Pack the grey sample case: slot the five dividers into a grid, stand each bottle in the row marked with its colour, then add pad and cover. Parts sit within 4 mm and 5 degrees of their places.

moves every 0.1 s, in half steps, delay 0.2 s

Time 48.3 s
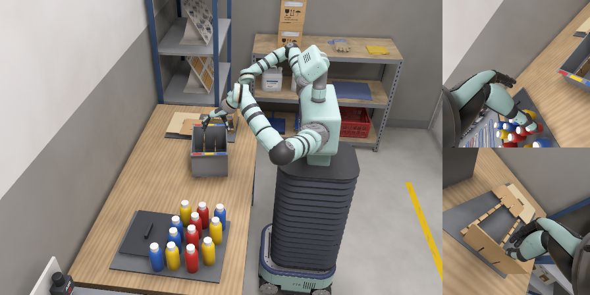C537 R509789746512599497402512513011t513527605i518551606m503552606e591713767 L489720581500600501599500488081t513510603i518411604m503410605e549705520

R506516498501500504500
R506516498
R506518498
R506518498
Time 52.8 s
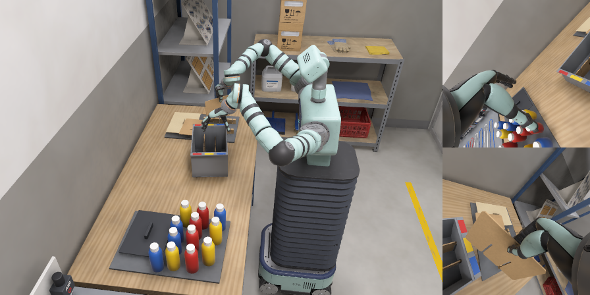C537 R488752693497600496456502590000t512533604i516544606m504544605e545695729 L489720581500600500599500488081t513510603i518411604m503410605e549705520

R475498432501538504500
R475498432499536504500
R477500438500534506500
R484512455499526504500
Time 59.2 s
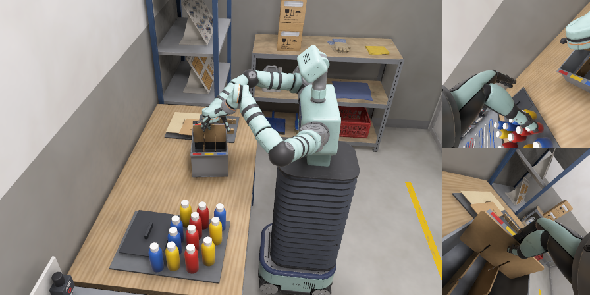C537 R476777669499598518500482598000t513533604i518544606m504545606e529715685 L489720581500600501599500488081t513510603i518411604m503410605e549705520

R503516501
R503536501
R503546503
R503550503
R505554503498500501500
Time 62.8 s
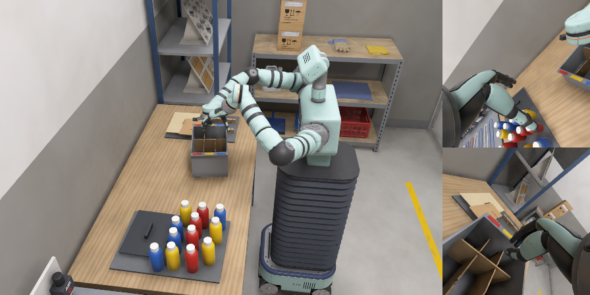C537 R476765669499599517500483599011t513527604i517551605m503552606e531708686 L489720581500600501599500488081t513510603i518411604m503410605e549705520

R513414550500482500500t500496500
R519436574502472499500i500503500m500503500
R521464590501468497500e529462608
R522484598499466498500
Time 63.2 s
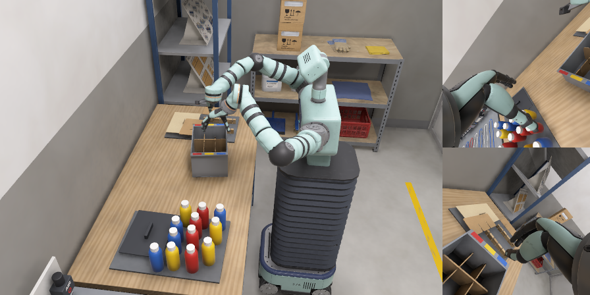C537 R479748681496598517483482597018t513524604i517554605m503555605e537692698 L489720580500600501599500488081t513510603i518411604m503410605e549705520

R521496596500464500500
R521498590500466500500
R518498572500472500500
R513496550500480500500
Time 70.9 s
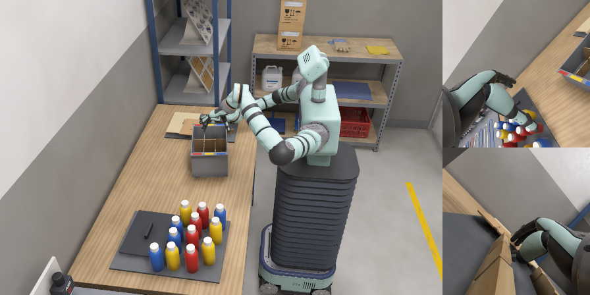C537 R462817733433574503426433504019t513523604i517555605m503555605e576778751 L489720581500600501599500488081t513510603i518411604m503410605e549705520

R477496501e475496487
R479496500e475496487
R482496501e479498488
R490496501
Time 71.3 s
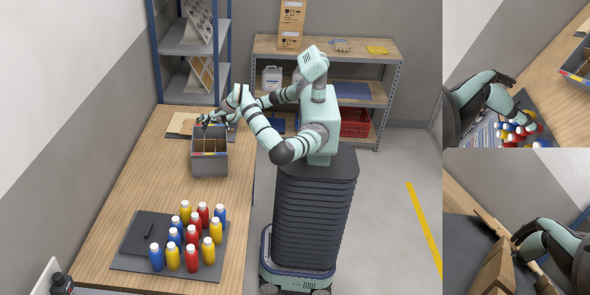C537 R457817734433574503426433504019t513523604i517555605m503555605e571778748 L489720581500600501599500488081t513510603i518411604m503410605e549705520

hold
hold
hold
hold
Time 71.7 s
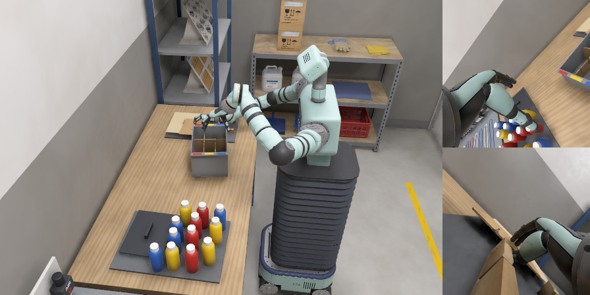C537 R454817734433574503426433504018t513524604i517555605m503555605e569778747 L489720581500600501599500488081t513510603i518411604m503410605e549705520

Rt500505500i500496500m500495500
hold
Ri500496500m500495500
Rt500499500i500495500m500500499
Rt500502500i500499500m500497499
Rt501507498i500498499m500496498
Rm500497499
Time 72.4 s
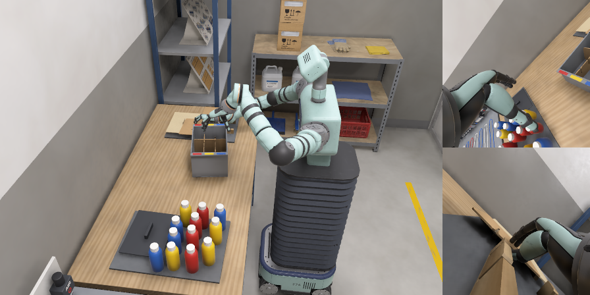C537 R455817734433574503426433504015t513524605i517551606m503553605e570778747 L489720581500600501599500488081t513510603i518411604m503410605e549705520

hold
Rt500505499
Ri500497499
hold
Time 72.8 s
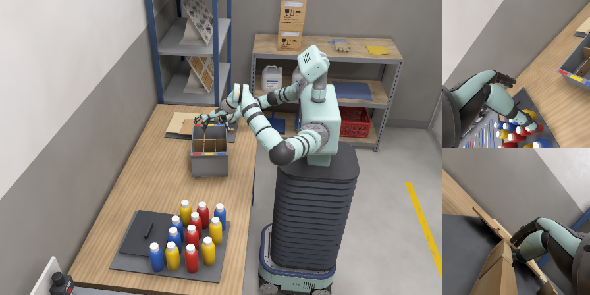C537 R455817734433574503426433504013t513526604i518551605m503553605e570778747 L489720581500600501599500488081t513510603i518411604m503410605e549705520

R500496500499500503500
R500490500499500509500
R497486499500500515500
R496482499501500516500
R496480501501502516500m500498499
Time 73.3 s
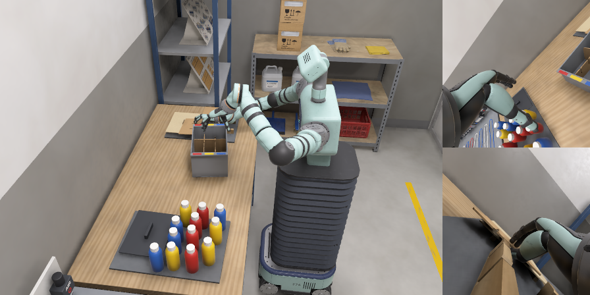C537 R454816734428570503430428504009t513529604i518550605m503551605e571782745 L489720581500600501599500488081t513510603i518411604m503410605e549705520

R496478501503502516500m500499500
R494476500502500514500t500502500i500499500
R494478500500500513500
R492478500500500513500t500498501i500501501m500499501
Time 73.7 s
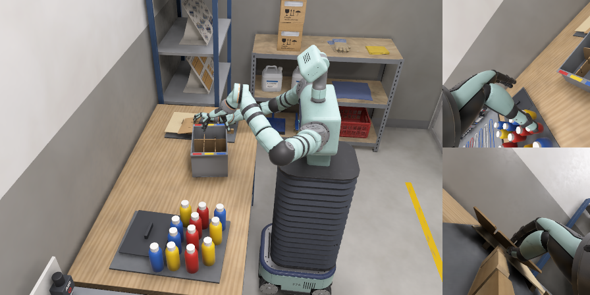C537 R452811734421561504439421503005t513531603i518548604m503549604e572787740 L489720581500600501599500488081t513510603i518411604m503410605e549705520

R494480500501500510500t500502501i500498501m500496501
Ri500497501
Rt500504500i500495500m500495500
Rt500505500i500494500m500495500
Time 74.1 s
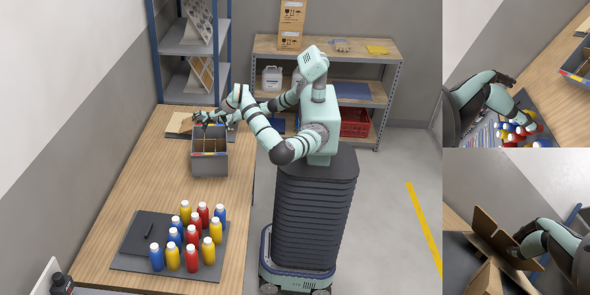C537 R450808734417556504444417503001t513532605i518547606m503546606e571786740 L489720581500600501599500488081t513510603i518411604m503410605e549705520

R500494500t500504499i500497499m500498499
R498492501499500503500t500506497i500497498
R500492500t500507497
R502494499501500502500t500506498
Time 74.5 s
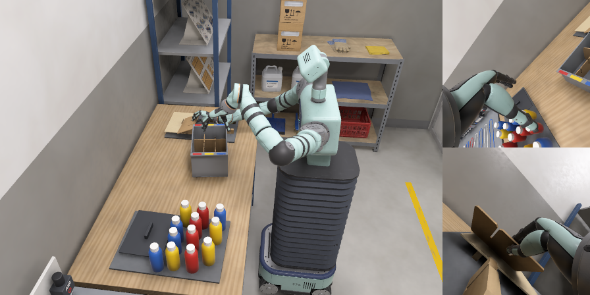C537 R450808734417555504445417503000t513533605i518545606m503545606e570786740 L489720581500600501599500488081t513510603i518411604m503410605e549705520

R502496499
hold
hold
Rt501510496i499493497m501496498
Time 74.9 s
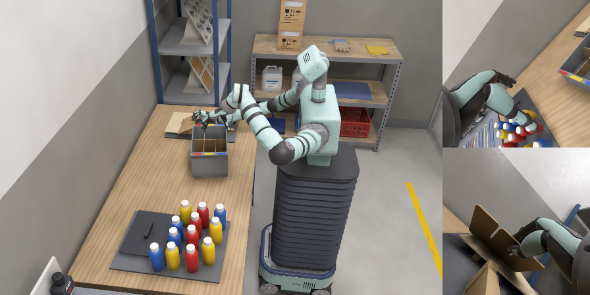C537 R450807734416555504445416503000t513534604i518546605m503545606e570786740 L489720581500600501599500488081t513510603i518411604m503410605e549705520

Rt502517493i499489496m501494497
Rt502518492i499488495m500493496
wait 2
Rm501494497
hold
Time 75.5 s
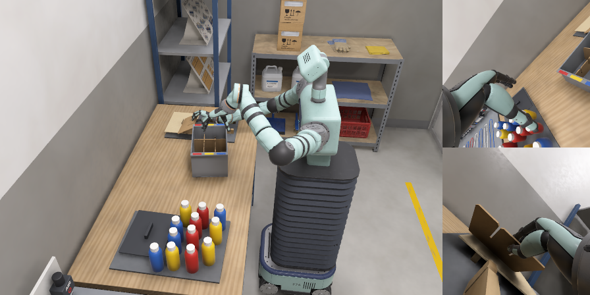C537 R450807734416555504445416503000t513534604i518545605m503545605e570786740 L489720581500600501599500488081t513510603i518411604m503410605e549705520

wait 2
R504484501
R504470501
R504462499
R506458498
R510446499
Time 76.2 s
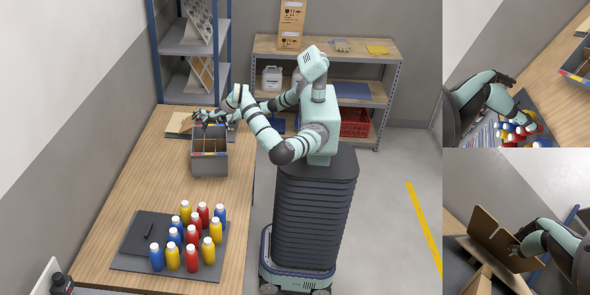C537 R450804734416555504445416503000t513535604i518545605m503545605e571786740 L489720581500600501599500488081t513510603i518411604m503410605e549705520

R516428499
R524410497
R530398497e510424566
R530396497e508420560
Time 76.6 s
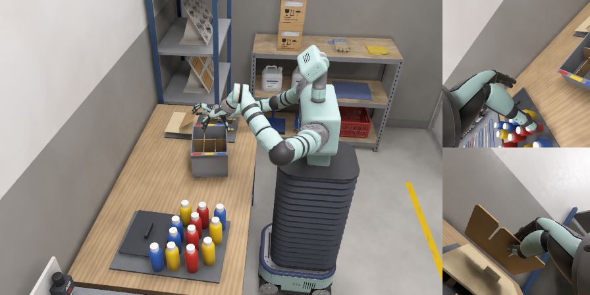C537 R453788734416555505445416503000t513535604i518545605m503545605e574779749 L489720581500600501599500488081t513510603i518411604m503410605e549705520

R530400495e509424550
R524420495
R516442497
R508470500
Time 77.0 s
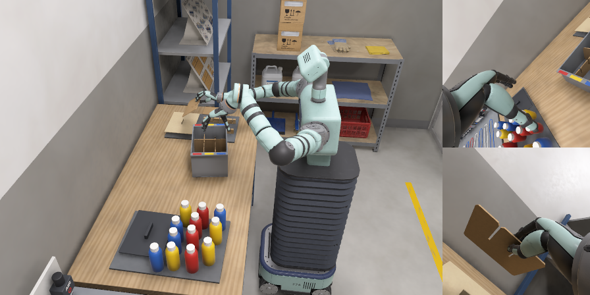C537 R459768733416555505445416503000t513535604i518545605m503545605e576764760 L489720581500600501599500488081t513510603i518411604m503410605e549705520

R504490501
hold
hold
R513496488506502506500 L505502517501506497500t500495501i500505501m500506500
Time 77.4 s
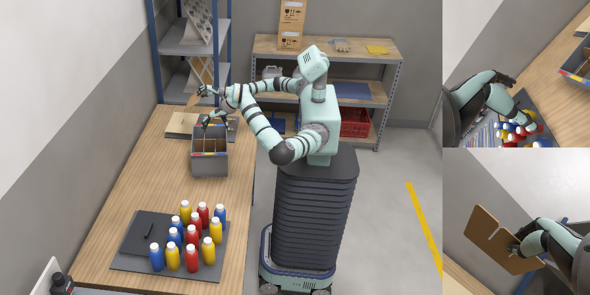C537 R460765733416555504445416503000t513535604i518545605m503545605e577761761 L489720581500600501599500488081t513510603i518411604m503410605e549705520

R523498474512502513500 L508506539502514493500t500489501i500511501m500511500
R532500463520504519500 L511512562503524491500t500489501i500512501m500512500
R540502454527504525500e517552480 L512516578505530488500t500488500i500511500m500512500
R544500451527504527500e518552478 L514518586504532486500t500489500i500511500m500512500
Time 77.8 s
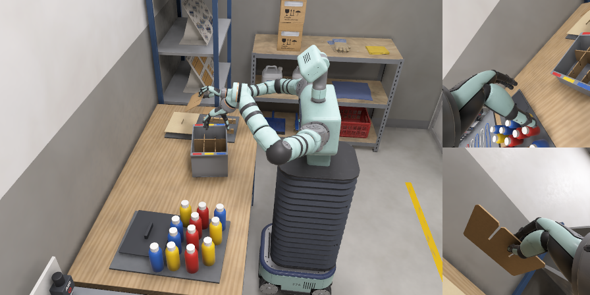C537 R464765728412547511452412496000t513535604i518545605m503545605e579767759 L490722589505600501597496478068t513501605i518421606m503420605e545706523

R544500451526506530500e516550476 L514518586504532486500t500489500i500511500m500512500
R543500449526506530500 L514518586506532486500t500488500i500511500m500512500
R545500449527504527500 L512518586506530486500t500489500i500512500m500512500
R543502449527504527500 L514518586506530486500t500490500m500510500
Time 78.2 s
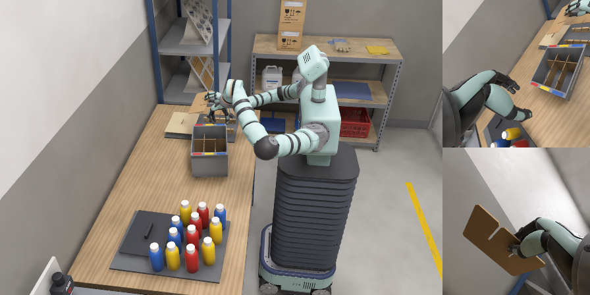C537 R474765717405522523473407477000t513535604i518545605m503545605e583777755 L493727610518598502587485452037t513486605i518437606m503437605e533708533

R543502449528504529500 L514518586507532487500t500492500i500506500m500505500
R544502451527504527500 L514520586507532487500t500496500i500504500m500503500
R542502452527504527500 L514520586506532486500t500499500
R542502452528504529500e496510489 L514520586504532486500t500495498i500505498m500503499
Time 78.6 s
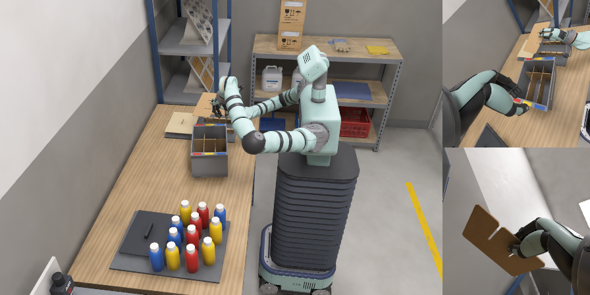C537 R483765706404497529491410458000t513535604i518545605m503545605e586784750 L496732630528596500571479432021t513478605i518445606m504444605e523711546

R542502452527504527500e493506490 L514518586505532488500t500498500i500500499m500501500
R542502452529504527500 L514518586507530487500i500499500
R542504452529506527500 L514520586506530486500
R540502452528504529500 L514520586506532486500
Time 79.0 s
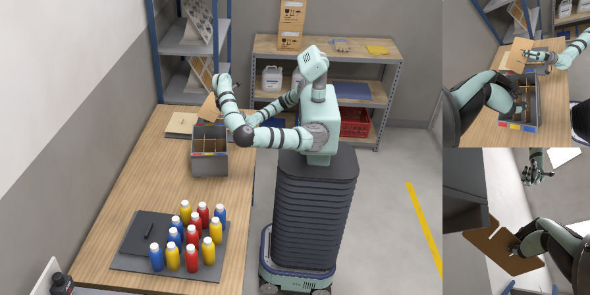C537 R492765696409471529506420440000t513535604i518545605m503545605e586786748 L499737649538592494550474417018t513476605i518446605m504446605e516716564

R540502452528504529500 L513518582507530487500
R540502452529504527500 L511512564506522492500
R539500450529504527500 L509508543505516494500
R539500450527506527500 L506502521
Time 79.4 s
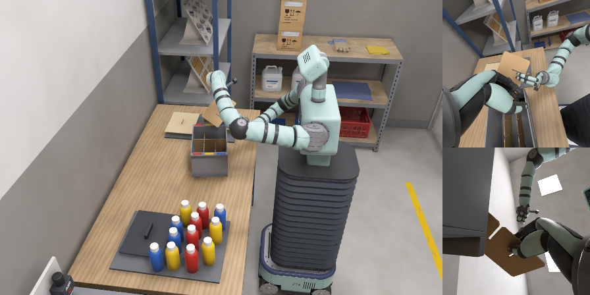C537 R501765685418448524518437425000t513535604i518545605m503545605e584788746 L502740665545589489529474408018t513476605i518445605m504446605e514720583

R539500450527506527500
R539500450530504529500
R538500453530504529500 L503498495500500500500
R538500455529504527500
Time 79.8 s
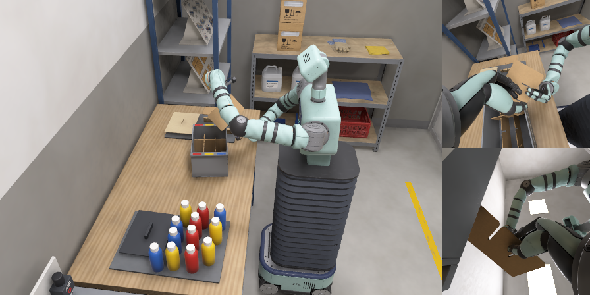C537 R509765676430430516525455414000t513535604i518545605m503545605e582788745 L502741667545588489527474407018t513476605i518445605m504446605e514721586

R537500457529504525500
R531498463524504522500
R521498473515502516500
R512498484509500508500
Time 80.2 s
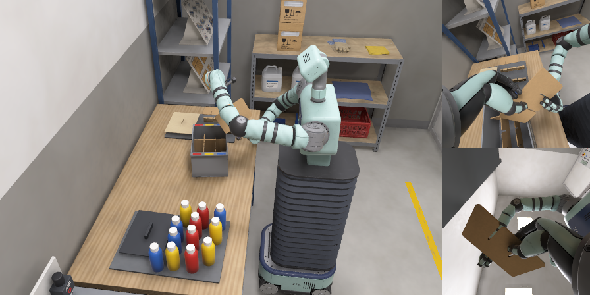C537 R518765666446416502528479406000t513535604i518545605m503545605e579786745 L502741667545588488527474407018t513476605i518445605m504446605e514721586

hold
hold
hold
hold
hold
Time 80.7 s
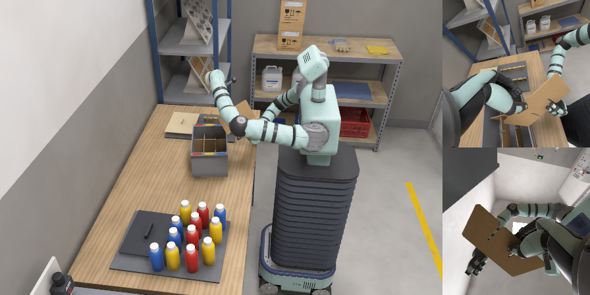C537 R519765665447415500528482406000t513535604i518545605m503545605e578786745 L502741667545588488527474407018t513476605i518445605m504446605e514721586

R501496497 L503494495
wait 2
R501498497
hold
Rt503516493i498487494m501493496
L504506501497502499500
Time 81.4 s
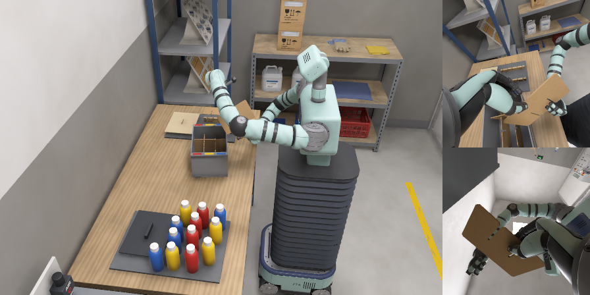C537 R518765665447415500528482406000t513535604i518545605m503545605e578786745 L502741666545588488527474407018t513476605i518445605m504446605e514721586

L507516502495502497500
Ri501488495m500494497 L511520501495502497500
L512518498
L513518496
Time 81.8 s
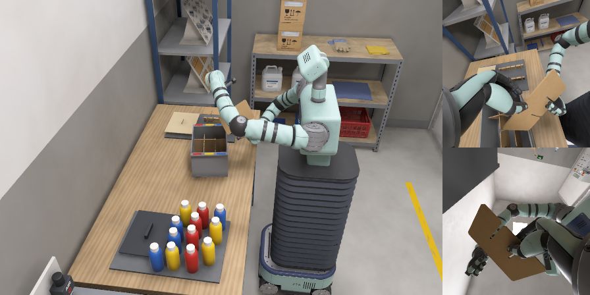C537 R518765665447415500528482406000t514535604i517545605m504544605e578786745 L503744667547587485525470408018t513476605i518445605m504446605e514722587

L515518493500500500500
L515518493
L513516494
L507508496
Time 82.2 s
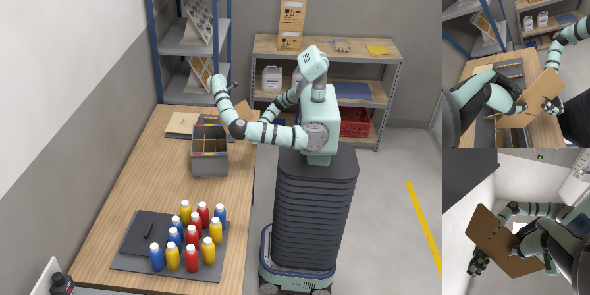C537 R518765665447415500528482406000t514535604i518545605m504544605e578786745 L506748666547587485525470408018t513476605i518445605m504446605e514725585

Le499510504
hold
hold
Lt500497500i500502500m500503500
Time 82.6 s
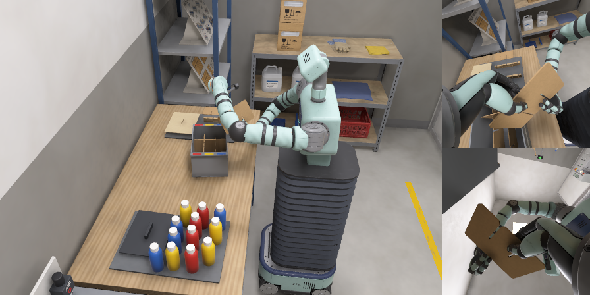C537 R518765665447415500528482406000t514535604i518545605m504544605e578786745 L506750666547587485525470408018t513476605i518445605m504446605e514727585

Lt500494500i500505500m500505500
Lm500505500
Lt500494500i500505500m500506500
Lt500494500i500505500m500506500
Lt500495500i500505500m500506500
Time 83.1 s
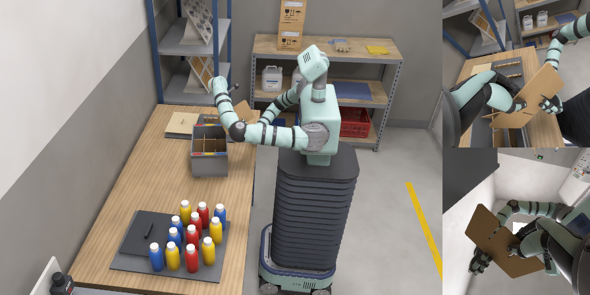C537 R518765665447415500528482406000t514535604i518545605m504544605e578786745 L506750666547587485525470408007t513470605i518450605m504451606e514727585

Rt501517493i498487494 Lt500495500i500506500m500505500
Lt500497499i500504500m500502499
Lt501490496i499505498m500503498
Lt502484493i499508496m500504497
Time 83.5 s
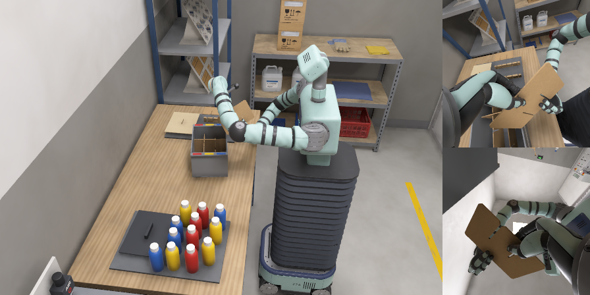C537 R518765665447415500528482406000t514535604i517545605m504544605e578786745 L506750666547587485525470408000t513468606i518454606m503456606e514727585

Lt502481492i499509495m500505497
Rt501513495i500490496m500495498 Li499511495m501506497
Rt500505498i500496498m500498499 Lt501483493m501507497
Rt500499500i500501500m500501500
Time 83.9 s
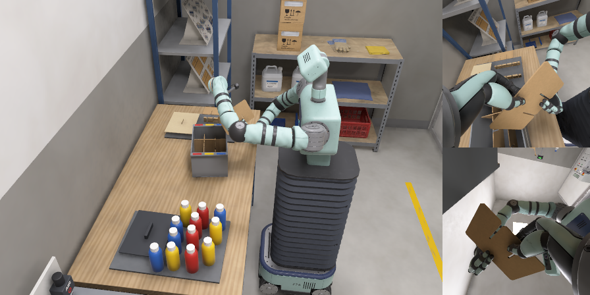C537 R518765665447415500528482406000t513535604i516545605m504544605e578786745 L506750666547587485525470408000t513465604i517454605m503455605e514727585

Rt500499500i500501500
Rt500498500i500501500m500502500
Rt500498500i500502500m500503500
Rt500495500i500505500m500506500
